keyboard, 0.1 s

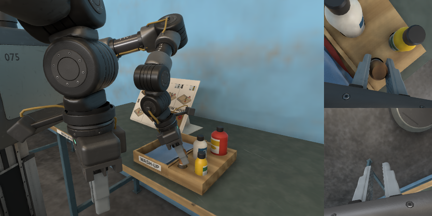R -103 223 266, 0 100 0, -51 0 86, 18. L 68 330 577, 43 90 0, -1 1 -100, 25. Base. Camera 401, 0 27 96, 100 2 0

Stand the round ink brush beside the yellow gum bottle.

L> x5
